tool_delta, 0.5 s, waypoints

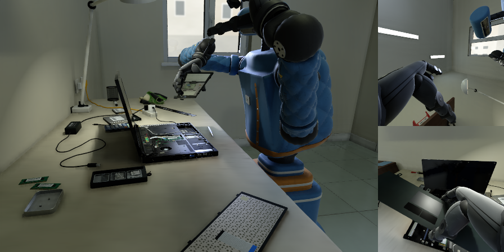R 9 141 955, 18 80 -57, -98 9 -19, 73, tips 17 1 124, 28 96 126, 6 84 124, -14 43 57. L 74 -87 604, -76 3 65, -37 80 -47, 70, tips 16 12 122, 29 -104 124, 6 -44 75, -13 -41 66. Camera 350, 0 29 96, 100 0 0

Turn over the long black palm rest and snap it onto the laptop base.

R403502575478468480485t501514500i500493501m500495500r500500500 L500500500500500500499t500500500i500498500m500500500r500500499
